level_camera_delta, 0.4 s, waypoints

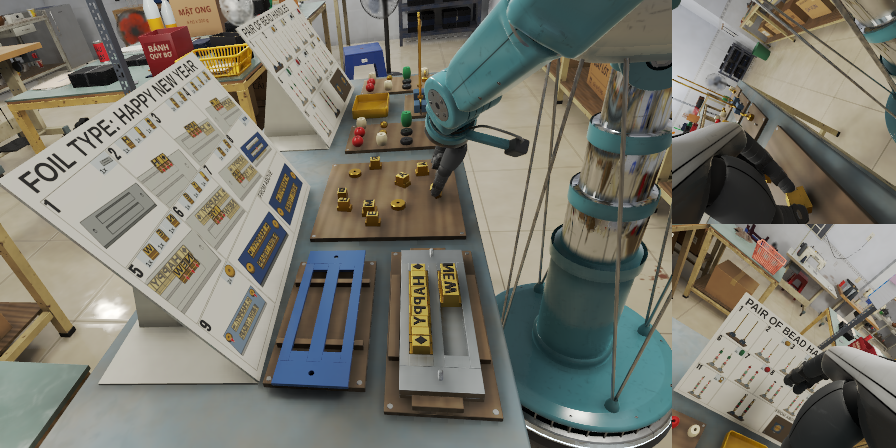R 78 60 954, 0 100 0, -92 0 38, 96, tips 15 -12 123, 21 106 124, 4 106 125. L 124 356 608, -25 96 11, -29 3 -96, 6, tips 16 -31 124, 16 -61 125, 6 -43 69. Base. Camera 379, -7 56 82, 99 13 0

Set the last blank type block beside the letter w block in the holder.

R500500500 L504501498507500520494t500496499i501504499m500500500 B500500500
